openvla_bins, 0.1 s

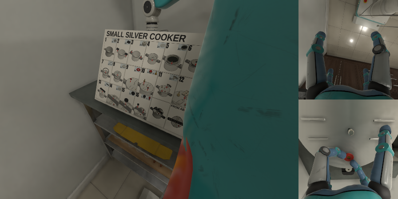R 15 -243 580, 2 82 57, -96 18 -23, 17, tips 0 -16 111, 88 0 115, 0 15 111, -85 0 117. L -344 246 -101, 0 79 61, 87 -31 40, 126, tips 0 73 123, 73 0 123, 0 -73 123, -73 0 123. Base. Head -60 38. Camera 289, 0 -79 -62

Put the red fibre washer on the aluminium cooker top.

128 129 129 128 128 128 5 128 128 128 128 128 128 128 128 128 128 128 128 128 128 128 128 128 128 255 128 128 128 128 128 128 128 128 128 128 128 128 128 128 128 128 128
